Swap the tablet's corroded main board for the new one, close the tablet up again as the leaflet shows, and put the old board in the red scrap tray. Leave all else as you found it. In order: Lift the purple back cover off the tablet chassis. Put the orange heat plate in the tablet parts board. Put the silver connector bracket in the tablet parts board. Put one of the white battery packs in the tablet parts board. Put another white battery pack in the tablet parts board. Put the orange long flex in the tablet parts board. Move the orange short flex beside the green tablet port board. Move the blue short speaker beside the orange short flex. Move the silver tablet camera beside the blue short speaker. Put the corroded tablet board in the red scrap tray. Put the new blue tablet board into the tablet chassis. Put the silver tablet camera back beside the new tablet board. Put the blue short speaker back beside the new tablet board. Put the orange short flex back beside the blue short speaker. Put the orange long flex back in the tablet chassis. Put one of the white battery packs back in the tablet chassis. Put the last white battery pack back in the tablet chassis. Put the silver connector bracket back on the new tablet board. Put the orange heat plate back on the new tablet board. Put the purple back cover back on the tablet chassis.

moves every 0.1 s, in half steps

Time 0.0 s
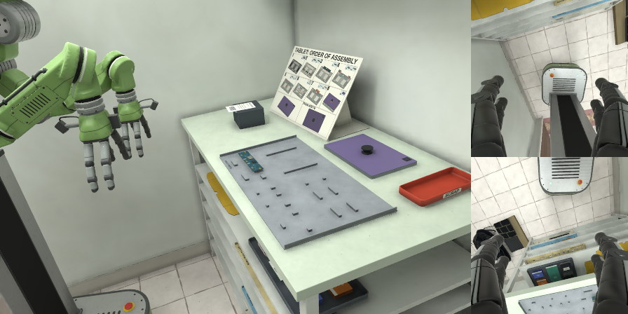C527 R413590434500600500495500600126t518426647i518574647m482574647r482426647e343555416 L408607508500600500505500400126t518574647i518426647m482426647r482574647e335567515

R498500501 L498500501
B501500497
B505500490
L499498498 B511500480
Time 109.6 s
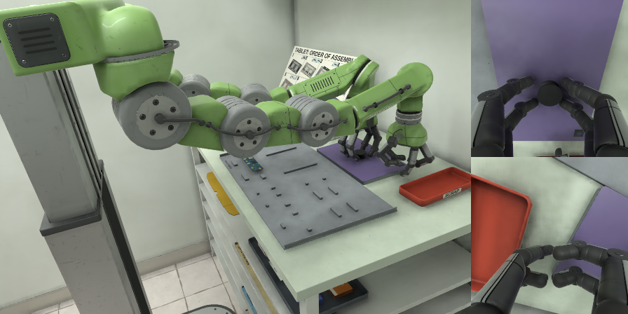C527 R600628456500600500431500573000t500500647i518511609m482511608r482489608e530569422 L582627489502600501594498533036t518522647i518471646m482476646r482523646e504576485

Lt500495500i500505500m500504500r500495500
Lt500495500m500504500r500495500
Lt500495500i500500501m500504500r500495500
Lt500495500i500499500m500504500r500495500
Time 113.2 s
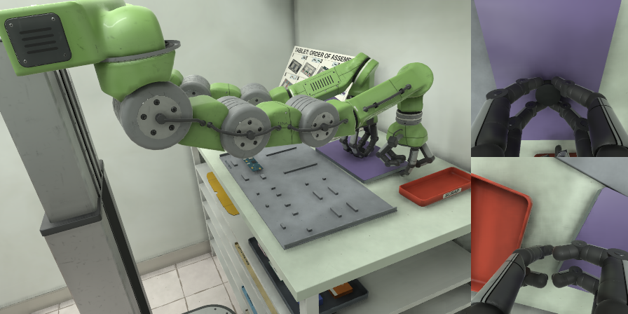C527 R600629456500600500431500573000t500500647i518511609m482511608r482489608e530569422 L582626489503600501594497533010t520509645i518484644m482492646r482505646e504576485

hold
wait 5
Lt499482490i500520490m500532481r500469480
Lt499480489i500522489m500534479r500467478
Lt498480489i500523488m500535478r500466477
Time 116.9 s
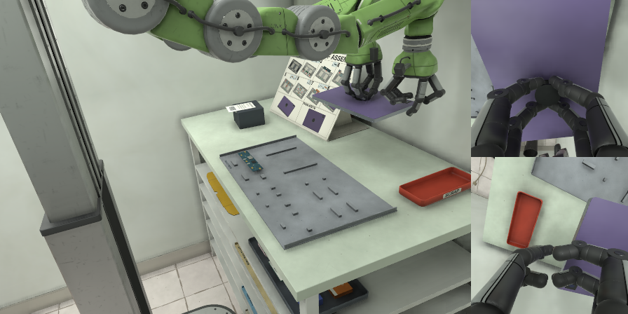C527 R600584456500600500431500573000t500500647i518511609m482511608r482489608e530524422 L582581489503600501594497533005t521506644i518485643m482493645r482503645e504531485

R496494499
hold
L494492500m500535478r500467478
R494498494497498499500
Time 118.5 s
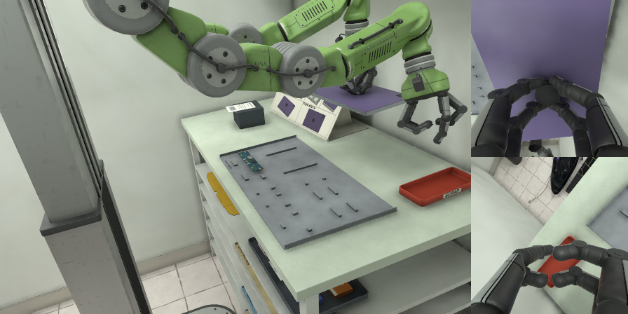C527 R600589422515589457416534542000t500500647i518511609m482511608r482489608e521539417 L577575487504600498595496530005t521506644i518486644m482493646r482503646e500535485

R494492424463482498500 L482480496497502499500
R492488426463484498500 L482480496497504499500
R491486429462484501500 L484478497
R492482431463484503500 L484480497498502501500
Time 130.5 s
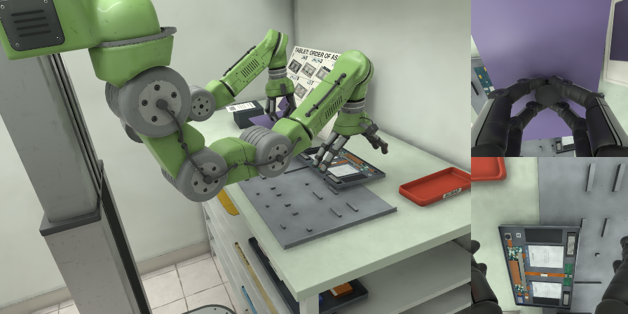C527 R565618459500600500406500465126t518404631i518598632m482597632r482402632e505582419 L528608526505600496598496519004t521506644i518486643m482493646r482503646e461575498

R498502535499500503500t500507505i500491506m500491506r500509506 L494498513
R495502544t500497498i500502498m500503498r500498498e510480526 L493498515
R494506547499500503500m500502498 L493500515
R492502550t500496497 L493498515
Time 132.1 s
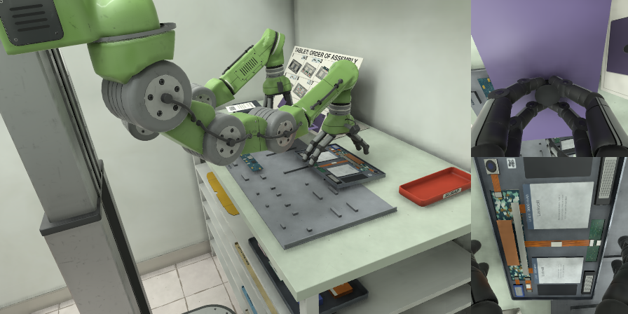C527 R562629485493600497406493467126t518404631i518597632m482597632r482403632e510577435 L527608533505600496598496519004t521506644i518486643m482493646r482503646e461574500

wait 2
R499500496
R497502497
R497504497
R497506497
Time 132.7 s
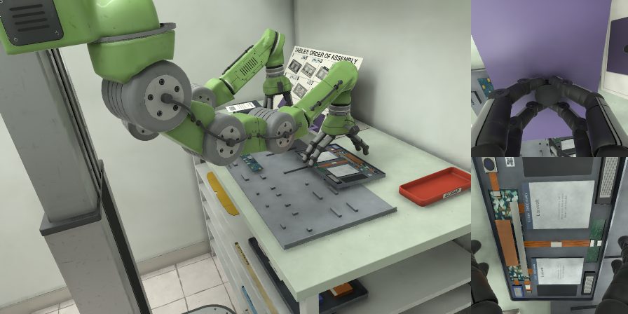C527 R562630485493600498406493467126t518404631i518597632m482597632r482403632e510578435 L527608533505600496598496519004t521506644i518486643m482493646r482503646e461574500

R499506496
R499506496
R499504496
R497504497
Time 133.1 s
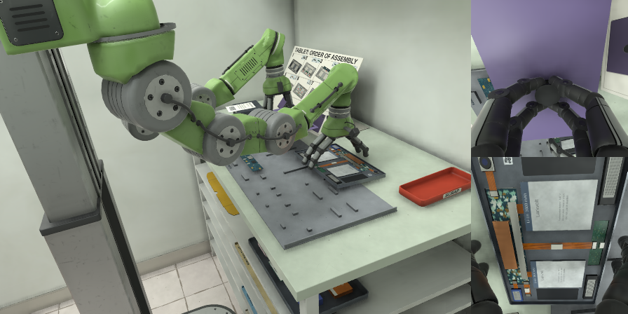C527 R562631485493600497406493467126t518404631i518597632m482597632r482403632e510578435 L527608533505600496598496519004t521506644i518486643m482493646r482503646e461574500

R497502497
hold
hold
Rt500506505i500494504m500494504r500506504
Rt500511509i500488508m500488508r500512508
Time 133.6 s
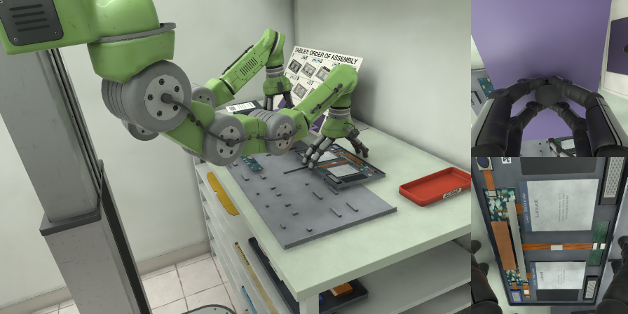C527 R562632485493600498406493467126t518405632i518596633m482596633r482404633e509579435 L527608533505600496598496519004t521506644i518486643m482493646r482503646e461574500

Rt500512509i500488508m500488508r500512508
Rt500505503i500491506m500491506r500509506
Rt500500499i500497502m500497502r500502502
Rt500512505i500478509m500478509r500520508
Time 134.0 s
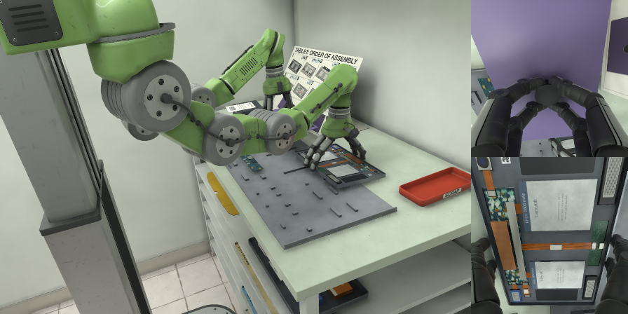C527 R561632485493600497406493467126t518413638i518589638m482589638r482412639e509578435 L527608533505600496598496519004t521506644i518486643m482493646r482503646e461574500

Rt500526509i500457512m500457512r500542511
Rt500537511i500440511m500440511r500559510
Rt500537510
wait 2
Rt500534510i500445511m500445511r500555510
Rt500530509i500451511m500451511r500548510
Rt500524508i500460511m500460511r500539510
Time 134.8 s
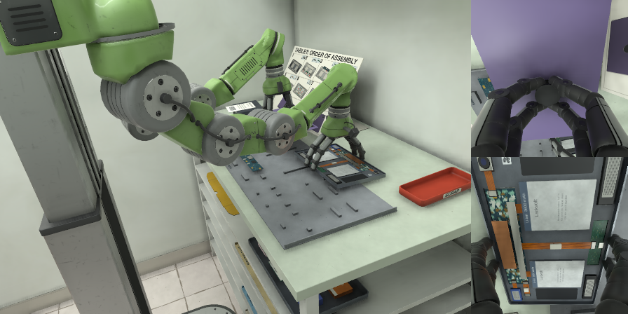C527 R561631485494600498406493467126t518414639i518587639m482587639r482414639e509578435 L527608533505600496598496519004t521506644i518486643m482493646r482503646e461574500

Rt500519507i500468511m500468511r500531510
Rt500515506i500474510m500474510r500525509
Rt500513505i500477509m500477509r500521508
Rt500512505i500479508m500479508r500520507
Rt500518507i500470510m500470510r500529510
Rt500528509i500456511m500456511r500544511
Rt500536510i500444511m500444511r500555510
Rt500537510i500443511m500443511r500558510
R499500498i500443510m500443510
R499498496t500537510
R499496496t500534510i500446511m500446511r500554510
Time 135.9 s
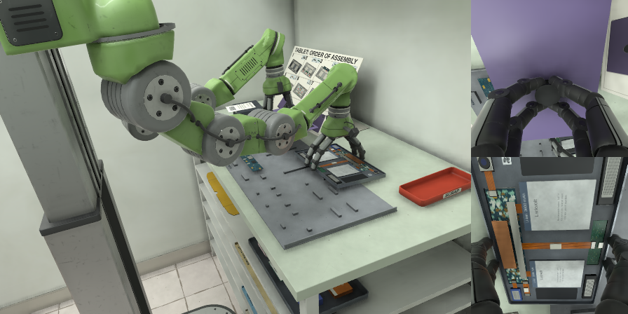C527 R561631485494600498406493467126t518415640i518586639m482586639r482415640e509578435 L527608533505600496598496519004t521506644i518486643m482493646r482503646e461574500

R499496496t500530509i500452511m500452511r500547510
R499496496t500525508i500460511m500460511r500540510
R495512493t500520505i500473504m500473504r500530504
R498512494t500488499i500523496m500523496r500479497
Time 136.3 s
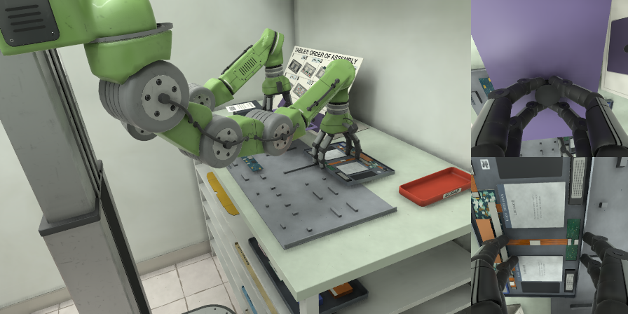C527 R562628486497600499406497467105t518435648i518556650m482556650r482442649e509579435 L527608532505600496598496519004t521506644i518486643m482493646r482503646e461574500

R502502499500500500500t500480494i500533490m500533490r500470491
Rt500475489i500537484m500537484r500464486
Rt500487493i500515492m500515492r500477488
Rt500498499i500500499m500500499r500497498
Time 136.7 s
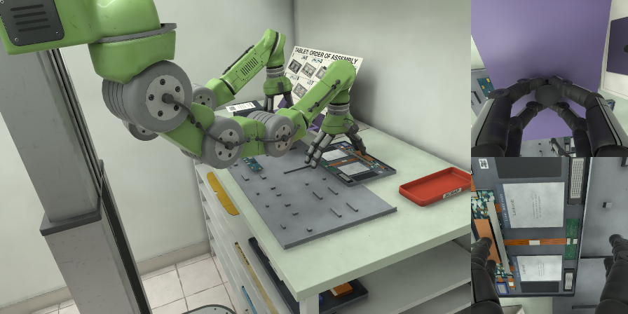C527 R562629486497600499406497467126t518413639i518589639m482589638r482409638e508579434 L527608533505600496598496519004t521506644i518486643m482493646r482503646e461574500

Rt500503502i500494503m500494503r500506503
Rt500504501r500508503
R499496496r500505502
R502496495501500497500
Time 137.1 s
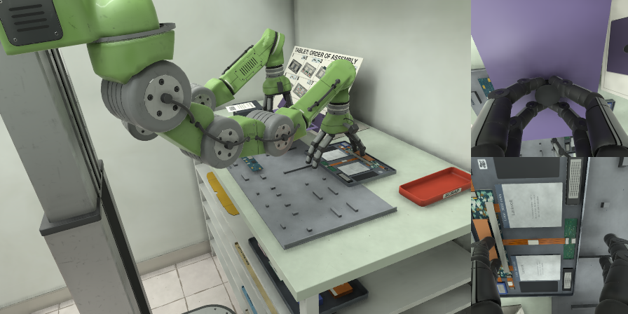C527 R562628486497600499406497467126t518417641i518584641m482584641r482417641e509579435 L527608533505600496598496519004t521506644i518486643m482493646r482503646e461574500

R505496496502500495500
R504496494504500492500
R506494494503502490500
R508494493503502490500
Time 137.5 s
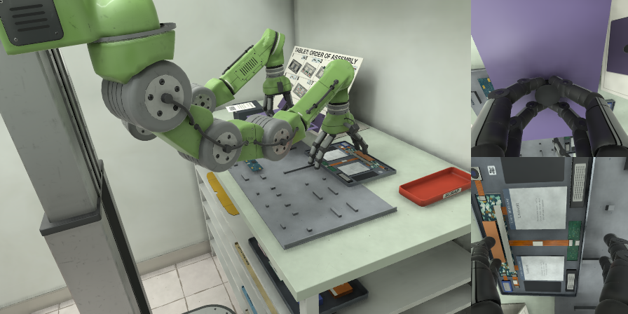C527 R564628485502600501405503468126t518417641i518584641m482584641r482417641e507581433 L527608533505600496598496519004t521506644i518486643m482493646r482503646e461574500

R509498495503500490500
R509500497503500490500
R509502497503502490500
R508504497503502490500
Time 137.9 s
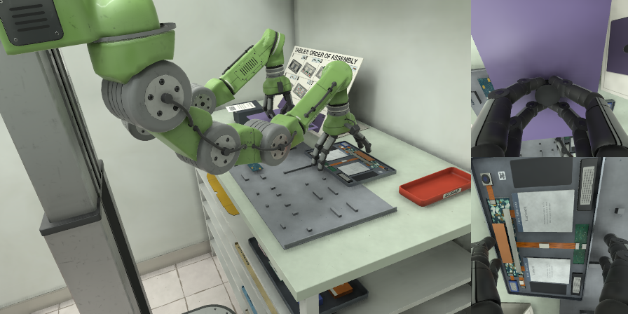C527 R567628485509600503405510469126t518417641i518583641m482584641r482417641e506583432 L527608533505600496598496519004t521506644i518486643m482493646r482503646e461574500

R506502498503500490500
R503502497
R501500497501500497500
hold
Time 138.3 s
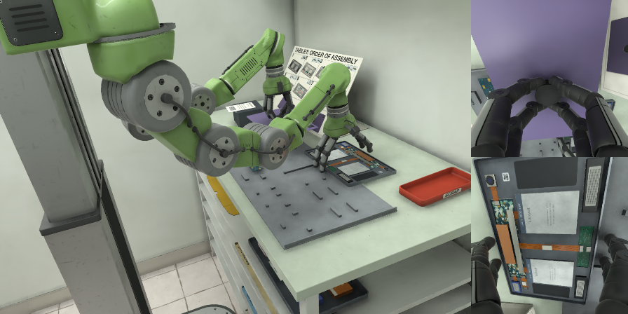C527 R567629485513599504406513469126t518417641i518583641m482584641r482417641e505585431 L527608533505600496598496519004t521506644i518486643m482493646r482503646e461574500

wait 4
R499498498
R502498499
R504498499
R506498498
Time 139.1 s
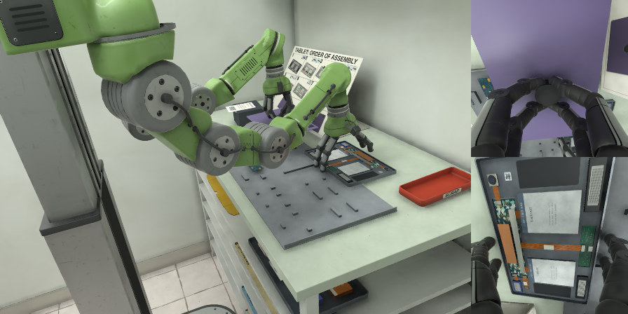C527 R568629485513599504406513469126t518417641i518583641m482584641r482417641e505585432 L527608533505600496598496519004t521506644i518486643m482493646r482503646e461574500

R506498500
R507498502
R509498501
R508498499
